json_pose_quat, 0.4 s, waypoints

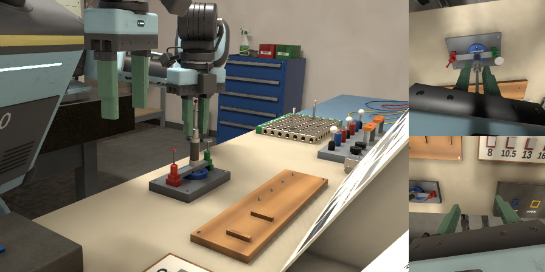R 440 -131 212, 0 0 -100, 0 -100 0, 70. L 455 123 122, 0 -1 -100, 58 81 0, 24. Camera 696 -588 310, -29 92 -26, 95 31 4
{"right": {"position": [0.440, -0.131, 0.212], "rotation": [0.002, -1.000, 0.002, -0.001], "gripper": 0.070}, "left": {"position": [0.455, 0.123, 0.122], "rotation": [0.003, 0.305, 0.952, -0.003], "gripper": 0.024}}

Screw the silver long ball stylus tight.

{"left": {"position": [0.455, 0.124, 0.166], "rotation": [0.004, 0.304, 0.953, -0.003], "gripper": 0.060}}
